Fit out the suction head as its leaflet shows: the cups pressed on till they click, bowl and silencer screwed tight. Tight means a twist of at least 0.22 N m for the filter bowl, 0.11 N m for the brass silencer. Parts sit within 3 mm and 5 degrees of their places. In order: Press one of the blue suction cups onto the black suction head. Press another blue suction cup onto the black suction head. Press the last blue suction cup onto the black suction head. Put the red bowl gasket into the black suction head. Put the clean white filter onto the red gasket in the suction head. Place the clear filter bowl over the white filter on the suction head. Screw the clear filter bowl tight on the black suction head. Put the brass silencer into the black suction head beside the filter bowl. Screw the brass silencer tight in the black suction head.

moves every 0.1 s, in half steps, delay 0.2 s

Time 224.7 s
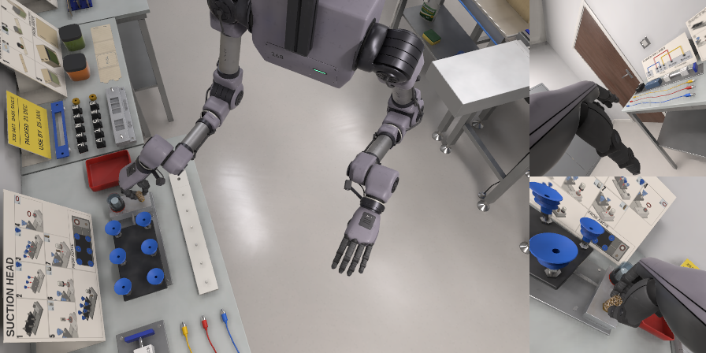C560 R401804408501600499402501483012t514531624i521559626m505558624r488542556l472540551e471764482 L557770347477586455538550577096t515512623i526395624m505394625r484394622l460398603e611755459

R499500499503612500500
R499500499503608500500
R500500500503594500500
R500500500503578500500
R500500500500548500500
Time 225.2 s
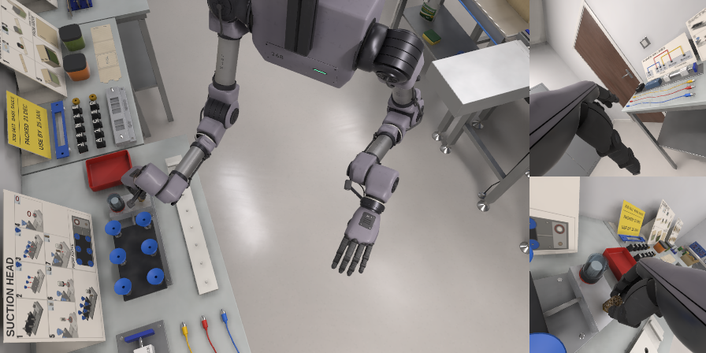C560 R401804408500600500428500570012t513531624i521559626m505558624r488542556l472540551e469759458 L557770347477586455539550577096t515512623i526395624m505394625r484394622l460398603e611755459

hold
hold
R499500499501500499500t506523492i499485494m500493497r500501499l500501499
Rt506518494i499487495m500495498
Rt506520494i499486495m500494498
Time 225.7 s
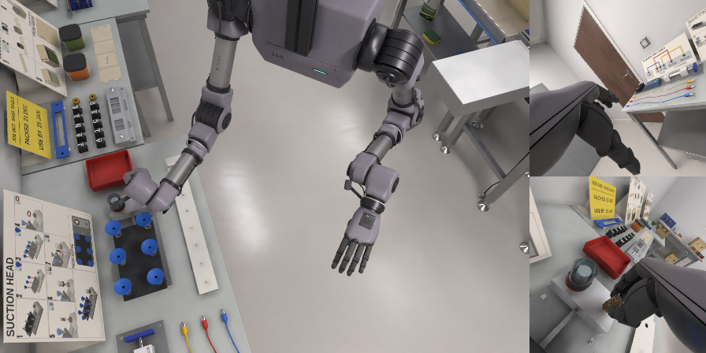C560 R401804408500600500451500587012t513531624i521559626m505558624r488542556l472540551e463755451 L557770347477586455539550577096t515512623i526395624m505394625r484394622l460398603e611755459

Rt504516495i499489496m500495498
Rt501506499i500496499m500498499
Rt499500500i500501500m500501500
R499500499500502500500
R499500499500498500500t500500499i500501500m500501500
R499500499500472500500t500499500m500501500
R501500499500442500500t501497500i500503500m500503500
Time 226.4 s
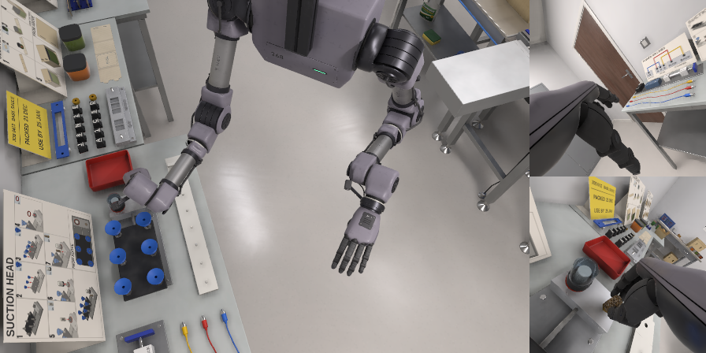C560 R401804408500600501451499587016t513529624i522561627m505559625r488543555l472541550e463755450 L557770347477586455539550577096t515512623i526395624m505394625r484394622l460398603e611755459

R503502500500416500500t501494500i501506499m500506499r500498503l500499503
R500502500500400500500t501497500i501507499m500507500r500499505l501497505
R500500500500392500500t501500500i500504499m500504500r500499505l501497505
R500500500497390500500t501503500m500501501r500499506l500498505
R500500500497390500500r500499505l500500504
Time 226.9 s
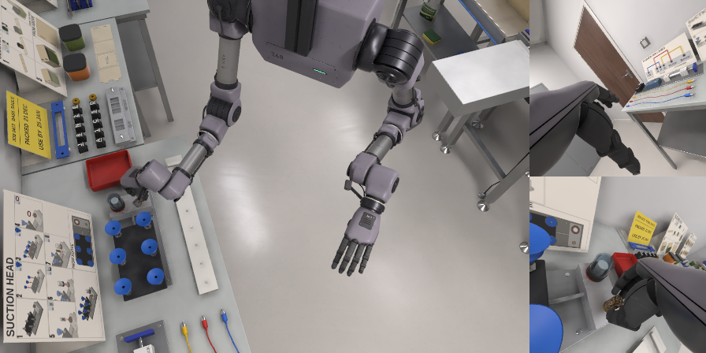C560 R401804408500600501409500541028t514524624i522567626m505566625r488542559l473538554e470760462 L557770347477587455539550577096t515512623i526395624m505394625r484394622l460398603e611755459

R500500503499392501500r500499504
R500498500499390501500
R500500500499390499500r500499501l500500501
R500500500497392497500
R500498500497392497500
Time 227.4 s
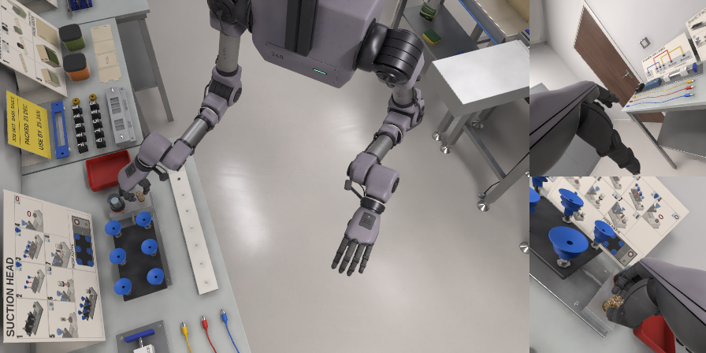C560 R401804408499600501416500446025t515527624i522567625m505567625r489540565l473538559e470764485 L557770347477587455539550577096t515512623i526395624m505394625r484394622l460398603e612755459

R501498501499390499500
R500498500499390499500
R500500500499392496500
R500498500499390496500
R500498500500390497500
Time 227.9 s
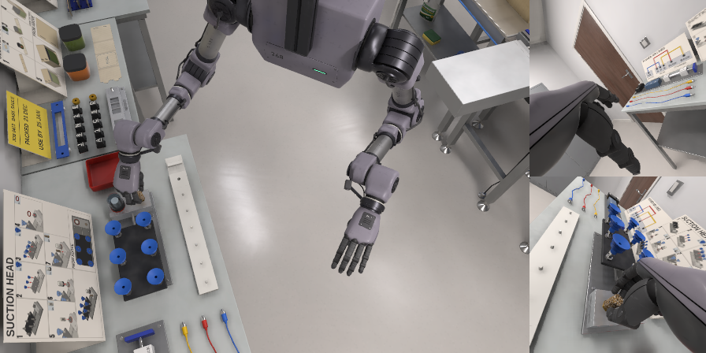C560 R401805408498600501496501400025t515527624i522567625m505567625r489540566l473538559e448757499 L557770347477587455539550577096t515512623i526395624m505394625r484394622l460398603e611755459

R500498500500390497500
R500498500502390496500
R500496500502392496500
R501496499502404496500
R503496500503424497500
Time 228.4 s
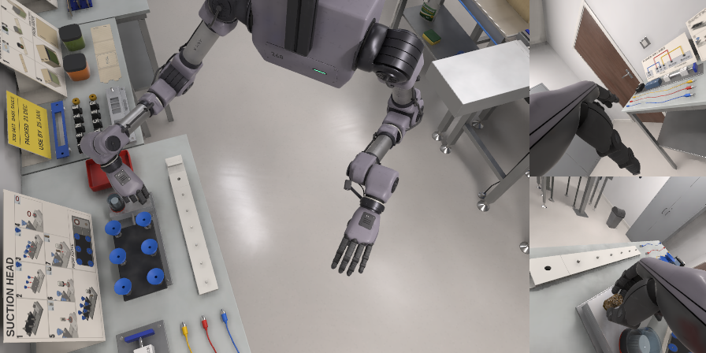C560 R401805408499600500580501441025t515527624i522567625m505567625r489540566l473538559e433750484 L557770347477586455538550577096t515512623i526395624m505394625r484394622l460398603e611755459

R501498501503454497500
hold
hold
hold
Rt500501500i500499500m500498500
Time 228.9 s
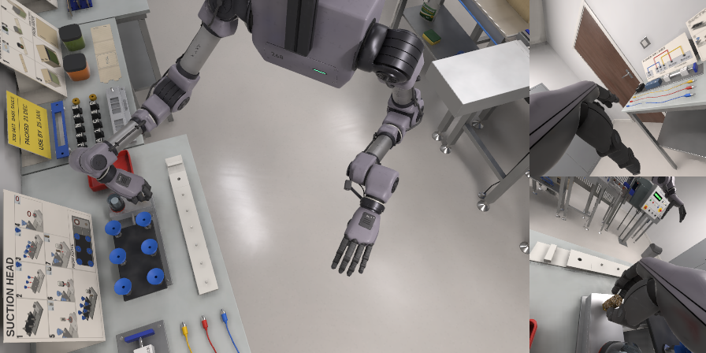C560 R401804408500600500598500482025t515527624i522567625m505567625r489540566l473538559e432747465 L557770347477586455539550577096t515512623i526395624m505394625r484394622l460398603e611755459

Rt500504500i500495500m500495500
R500500500501502501500t500504500m500495500
Rt500504500i500495500m500495500
Rt500504500i500495500m500495500
Rt500499500i500495500m500494500
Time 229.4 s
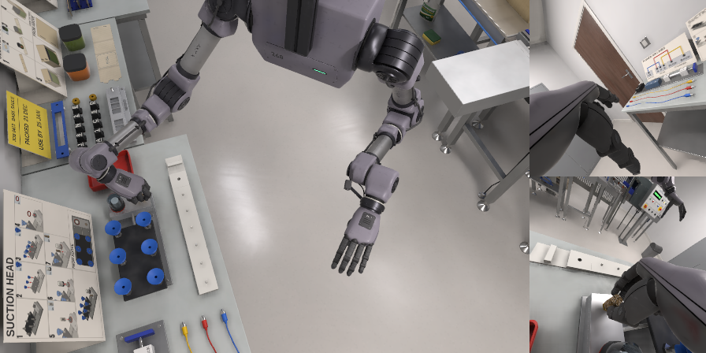C560 R401804408500600501598500481018t515530624i522563625m505562625r489540566l473538559e432747465 L557770347477586455539550577096t515512623i526395624m505394625r484394622l460398603e611755459

Rt500505498i500497499m500497498
R500502500500502500500t501516495i500494497m500494496r500501498l500500498
Rt502525491i499490496m500491494r500500497
R500500500500506500500t503526491i499489496m500490495r500500497l500500497
R500500500500526500500i499488496m500489495r500500497
R500500500499552501500t503524491r500500497l500500498
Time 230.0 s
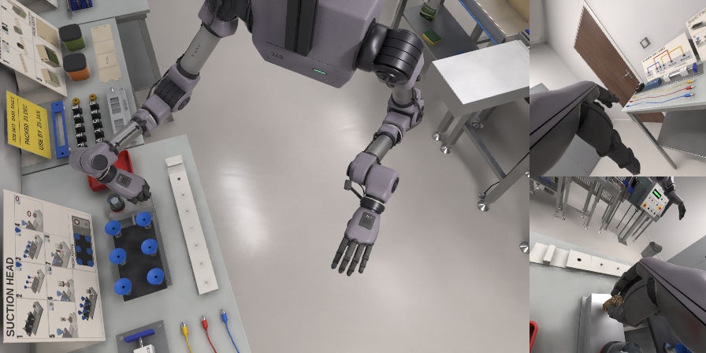C560 R401804408500600501598500480013t515532624i522561625m505559625r489540564l473538558e432747465 L557770347477586455539550577096t515512623i526395624m505394625r484394622l460398603e611755459

R500500500499580501500r500500497l500500498
R501500499499600501500r500501497l500500498
R501500499499610499500
R501500499497608500500r500501498l500501498
R501500499499608501500
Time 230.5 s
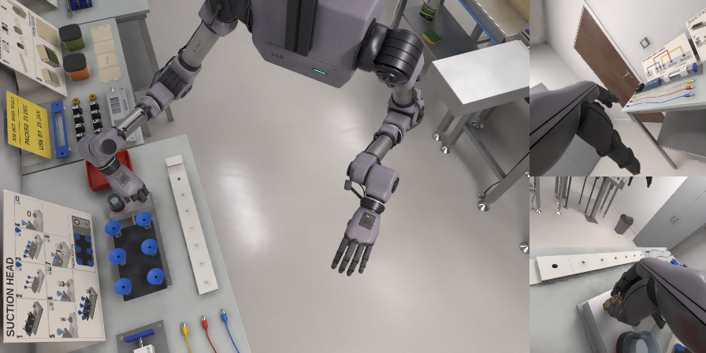C560 R401804408499600501575502433013t515533624i522561625m505559625r489541559l473538555e433750483 L557770347477587455539550577096t515512623i526395624m505394625r484394622l460398603e612755459

R500502497499610501500r500501498l500501498
R500502497499612501500
R499500499499610501500
R499500499500610503500t504524491r500501499l500501499
R499502499500612503500
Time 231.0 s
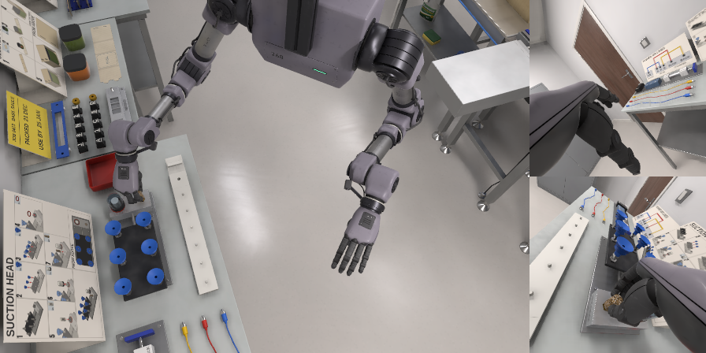C560 R401804408501600501488501401012t514532624i522560625m505559625r488542556l473539552e446756499 L557770347477587455539550577096t515512623i526395624m505394625r484394622l460398603e611755459

R499502499500610503500
R499502499501610501500
R499502499503608503500
R499502499503610503500
R497502500503610500500
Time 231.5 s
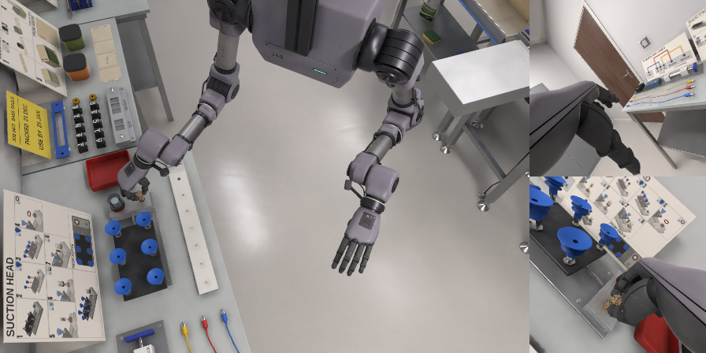C560 R401804408501600499411501455012t515532624i522560625m505559625r488543555l472540551e469764486 L557770347478586455539550577096t515512623i526395624m505394625r484394622l460398603e611755459

R499502501503610500500
R499502501503612500500
R499502501503606500500
R499500501503594500500
R499500501503578500500
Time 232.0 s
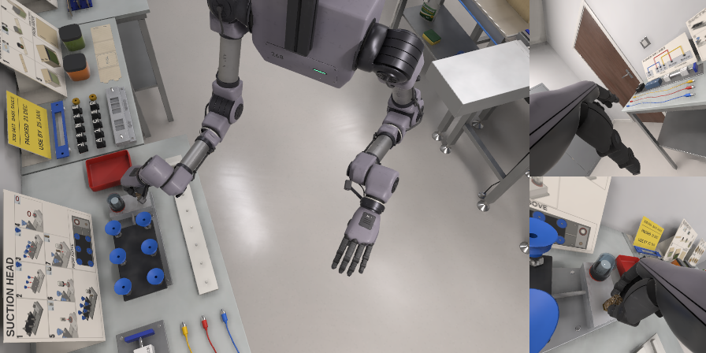C560 R401805408500600499413501549012t515532624i522560625m505559625r488543555l472540551e471761463 L557770347477586455538550577096t515512623i526395624m505394625r484394622l460398603e611755459

R500500503503546500500
hold
hold
hold
Rt502519494i499491497m500492497
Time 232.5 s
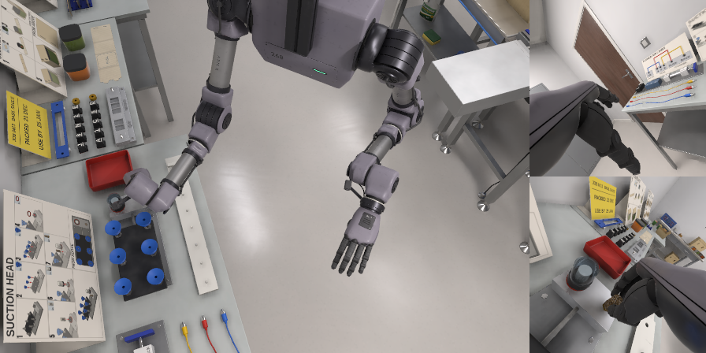C560 R401804408500600500451500587012t515532624i522560625m505559625r488543555l472540551e464755451 L557770347477586455539550577096t515512623i526395624m505394625r484394622l460398603e611755459

R499502501501502499500t501506498i500497499m500497499
Rt500499500i500501500m500501500
R500502503500496500500
R501500501500470500500i500501500m500501500
R500502500500440500500t501500500i500501500m500501500
R500502500500412500500t500498500i500503500m500503500
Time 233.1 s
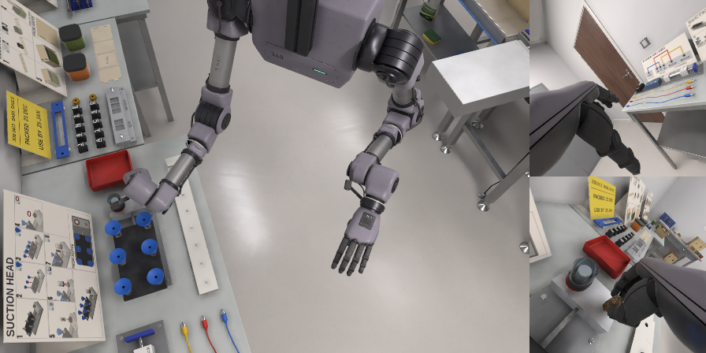C560 R401804408500600500450500587016t515530624i522561625m505560625r488543555l472540551e463755451 L557770347477586455539550577096t515512623i526395624m505394625r484394622l460398603e611755459

R501500499500398500500t500496500i500505500m500507500r500499503l500499502
R503500500501388501500m500506500r500497506l500499504
R503500500499388501500t500499500m500503500r500498507l500499504
R500500500499402501500r500498506l500499505
R500498500499420501500r500500505l500499504
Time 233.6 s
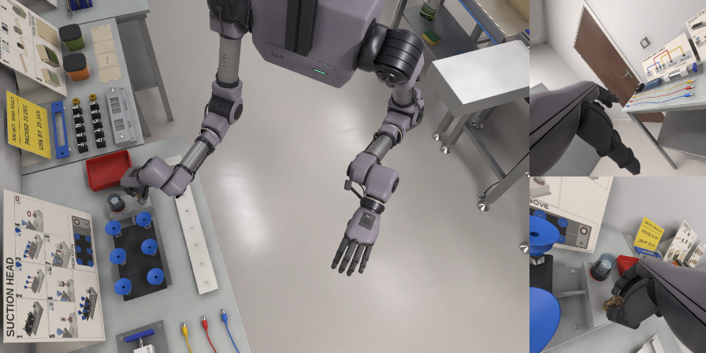C560 R401805408501600501404500530025t515526624i522566625m505566625r488542558l473539553e472762467 L557770347477587455539550577096t515512623i526395624m505394625r484394622l460398603e611755459

R499498499499452501500r500500503l500499503
hold
Rl500500501
hold
hold
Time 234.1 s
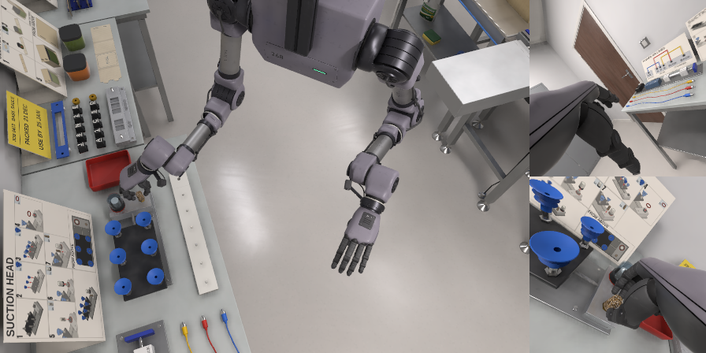C560 R401805408499600501404499473025t515526624i522567625m505567625r489540566l473538559e472764481 L557770347477587455539550577096t515512623i526395624m505394625r484394622l460398603e611755459

hold
R501500501
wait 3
Rt500502500i500499500m500499500
Rt500505500i500495500m500495500
Rt500505500
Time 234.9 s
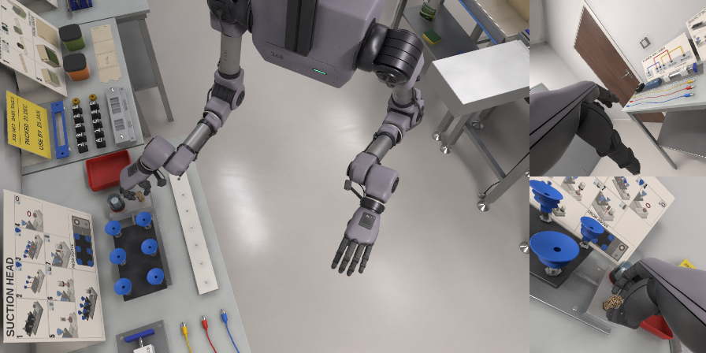C560 R401805408499600500404499473025t515526624i522567625m505567625r489540566l473538559e472764481 L557770347477586455539550577096t515512623i526395624m505394625r484394622l460398603e611755459

R500500500500502500500t500505500i500495500m500495500
Rt499500500i500495500m500495500
Rt500499500i500499500m500495500
Rt501507498i500497499m500498499
R501502501501502499500t502520494i499492497m500494497r500500498l500500498
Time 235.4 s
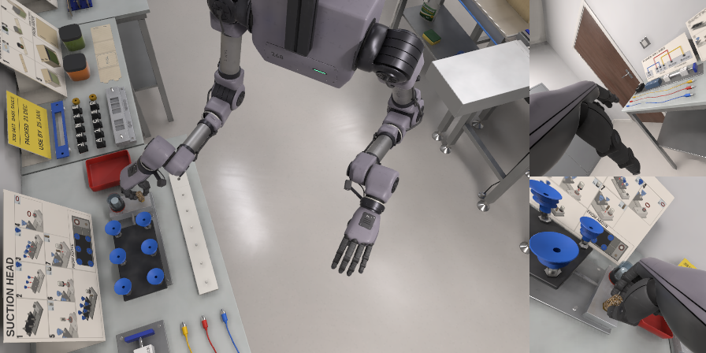C560 R401804408499600500403499474016t515530625i522562626m505560626r489540566l473538559e473764481 L557770347477586455539550577096t515512623i526395624m505394625r484394622l460398603e611755459

Rt502525491i499489496m500492495r500500497
R500500500500506500500t502522492m500491495l500500497
R500500500500526500500t503522492i499488496m500490495r500500497
R497500500500554500500t503523492i499487496r500500497l500500498
R497500500500584500500l500500498
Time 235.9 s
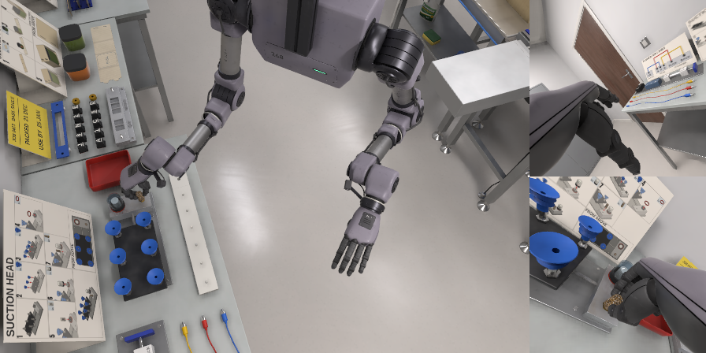C560 R401805408500600500402500478013t515533624i522561625m505560625r489540563l473538557e473764480 L557770347477586455539550577096t515512623i526395624m505394625r484394622l460398603e611755459

R499500501500602500500t503525490i499487495m500489495r500501497l500500498
R500500500501610501500t504528488i499485494m500488494l500501498
R499500501503612500500t506531487i499485494m500487494r500501497l500501498
R499500501503598500500l500501498
R500500503500580500500t510527489i499487495m500487494r500501498l500501498
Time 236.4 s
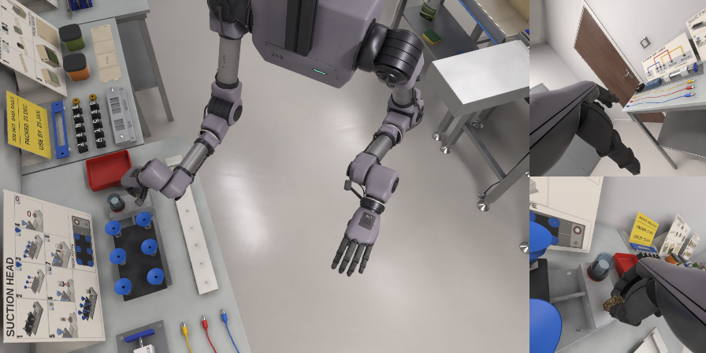C560 R401805408500600500417500555012t511533624i522560625m505560625r488541558l473538554e471761463 L557770347477586455538550577096t515512623i526395624m505394625r484394622l460398603e611755459

R501500504500546500500t512530487i499487495m500486493
Rt513531487r500501499l500501499
Rt514531487
Ri499487495
Rt511524491i499490496m500489495
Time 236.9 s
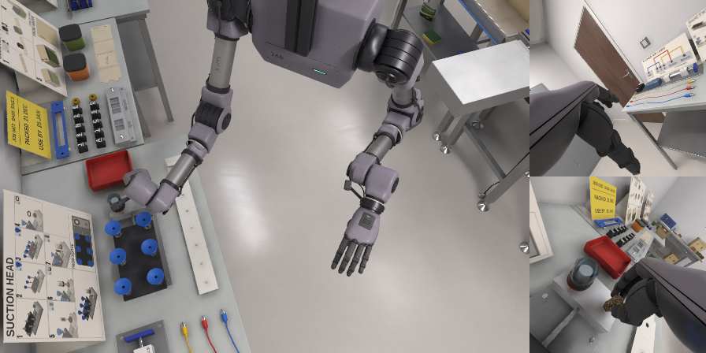C560 R401805408500600500450500587011t508533624i522559625m505560625r488543556l472540551e463755451 L557770347477586455539550577096t515512623i526395624m505394625r484394622l460398603e611755459

R501500501t504508498i500496499m500497499
Rt499500500i500499500m500502501
Rt499499500i500500499
Ri500500499m500502500
Rt500500499i500501500m500502500
Rt500498499i500502500m500504499
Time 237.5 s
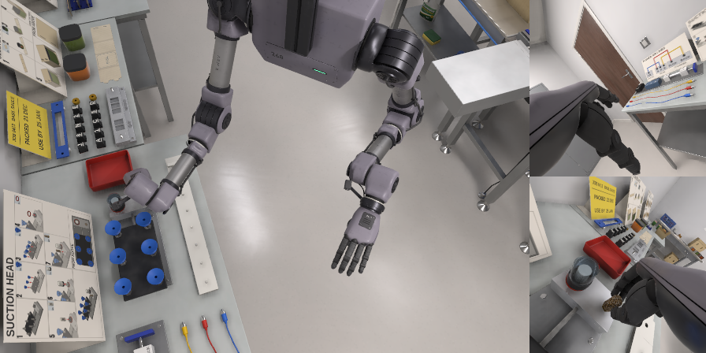C560 R401805408500600500450500587015t508531624i522561625m505560625r488543556l472540551e464755451 L557770347477586455539550577096t515512623i526395624m505394625r484394622l460398603e611755459

Rt502493500i501507500m500507500r500499503l500499502
Rt504490500i501510500m500510500r500499505l500499504
Rt505490501i501511501m500510501r500499505l500499504
Rt504494501i501506501r500499506l500499505
Rt502498500r500499505l500499504
Rt501500500r500499504l500499503
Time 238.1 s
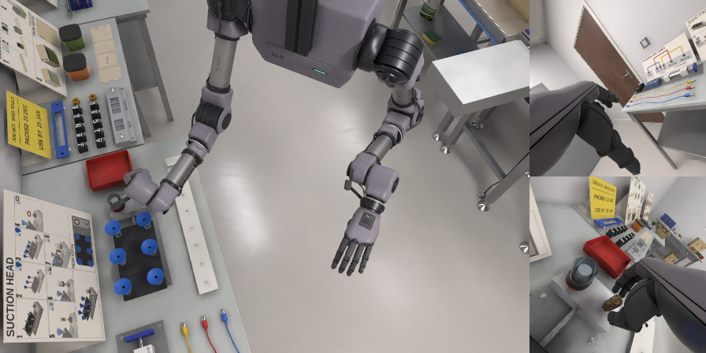C560 R401805408500600500450500587035t512521624i523572625m505571625r488542560l473539555e463755451 L557770347477586455539550577096t515512623i526395624m505394625r484394622l460398603e611755459

Rl500499502
Rt501500500
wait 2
R500482500
R501462501500498500500
R508450509494490503500
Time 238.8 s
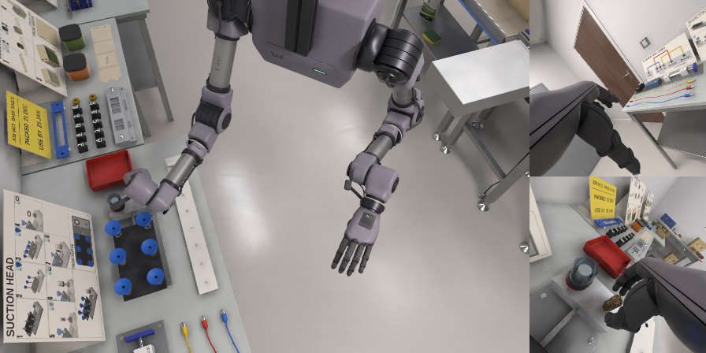C560 R401805408500600500450500587040t515519624i523574626m505574625r489540566l473537559e463755451 L557770347477586455539550577096t515512623i526395624m505394625r484394622l460398603e611755459

R517454517489478505500
R525464526487470507500
R526474527486468508500
R525480526484466510500
R525482526484466510500
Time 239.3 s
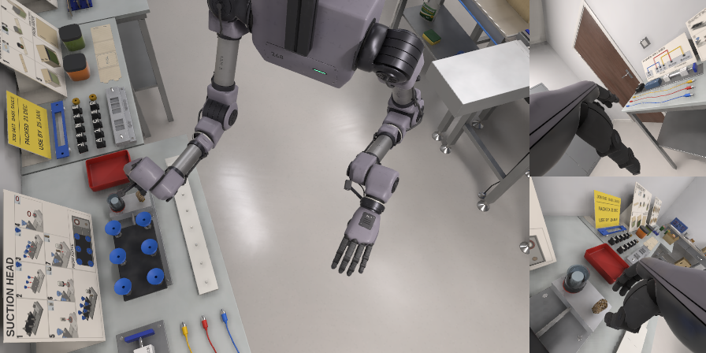C560 R404794411497600494439503580040t515519624i523574626m505574625r489540566l473537559e469759458 L557770347477587455539550577096t515512623i526395624m505394625r484394622l460398603e611755459

R525482529484466507500
R525480529484466507500
R523480527484468510500
R525480526484468510500
R526482527483466508500
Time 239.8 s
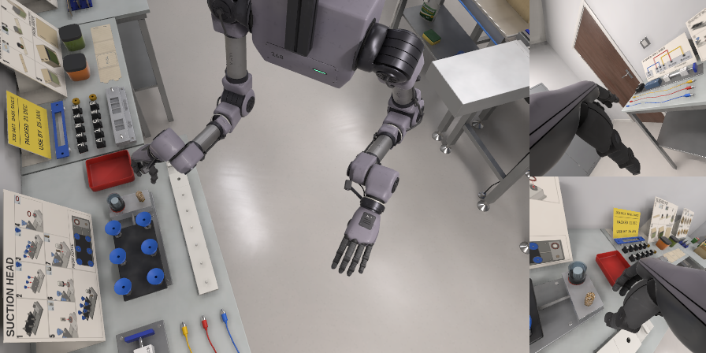C560 R410789417494597478418508557040t515519624i523574626m505574625r489540566l473537559e482764475 L557770347477587455539550577096t515512623i526395624m505394625r484394622l460398603e611755459

R523482527483466508500
R522480529483466508500
R523480527484468507500
R522482526484468507500
R522482526484466510500
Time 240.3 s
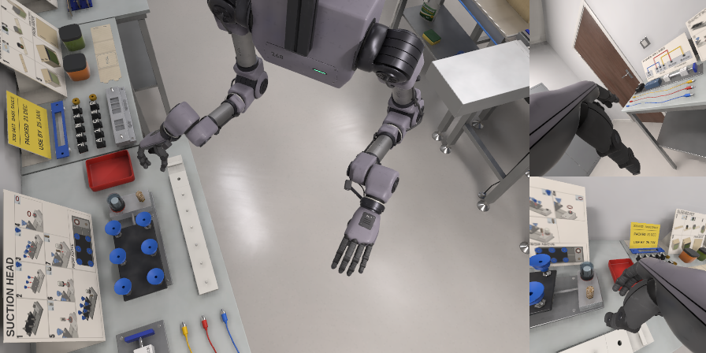C560 R417784424496593463404507529040t515519624i523574626m505574625r489540566l473537559e492763495 L557770347477587455539550577096t515512623i526395624m505394625r484394622l460398603e611755459

R521482524484468510500
R519484523486472505500
R514488517487478504500
R511490514490484504500
R507494507494490503500
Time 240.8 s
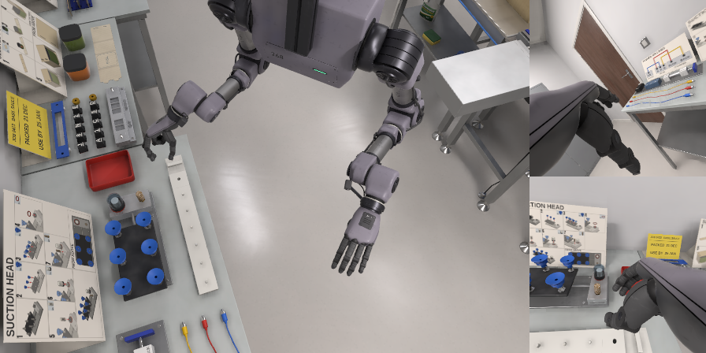C560 R423779429502587451400502501040t515519624i523574626m505574625r489540566l473537559e493757518 L557770347477587455539550577096t515512623i526395624m505394625r484394622l460398603e611755459

hold
R500500500
hold
hold
R500500500
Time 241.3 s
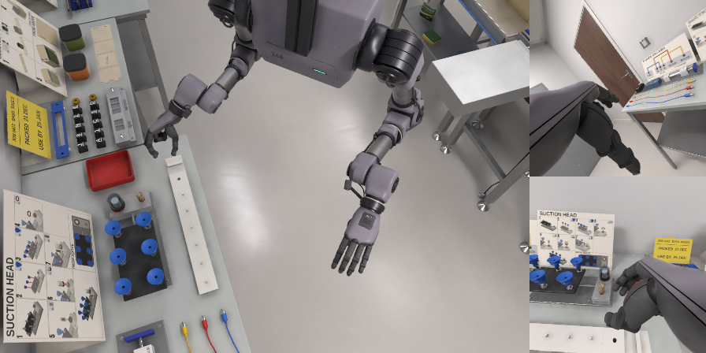C560 R424777431504585447400500492040t515519624i523574626m505574625r489540566l473537559e491754526 L557770347477586455539550577096t515512623i526395624m505394625r484394622l460398603e611755459

hold
hold
hold
hold
hold
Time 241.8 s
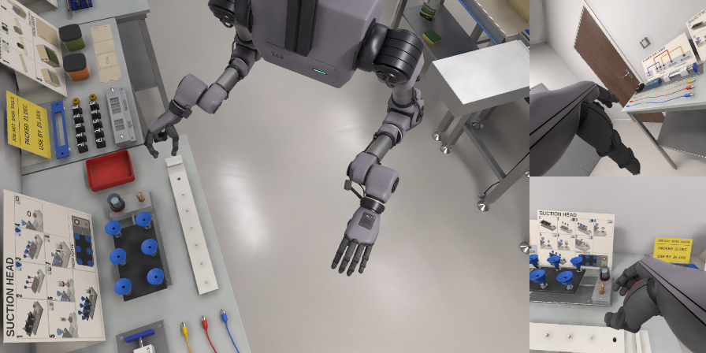C560 R424777431504585447400500492040t515519624i523574626m505574625r489540566l473537559e491754526 L557770347477586455539550577096t515512623i526395624m505394625r484394622l460398603e611755459

hold
hold
hold
hold
hold
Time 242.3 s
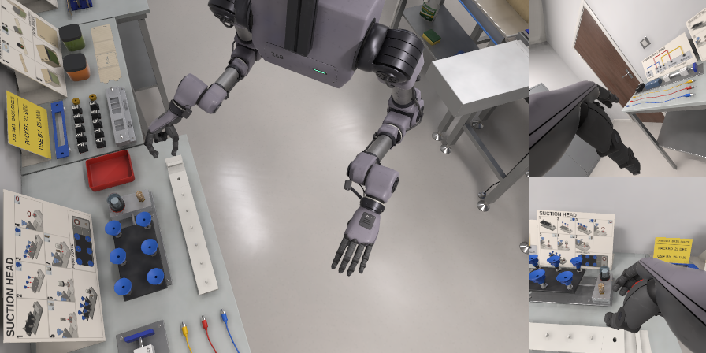C560 R424777431504585447400500492040t515519624i523574626m505574625r489540566l473537559e491754526 L557770347477586455539550577096t515512623i526395624m505394625r484394622l460398603e611755459

done
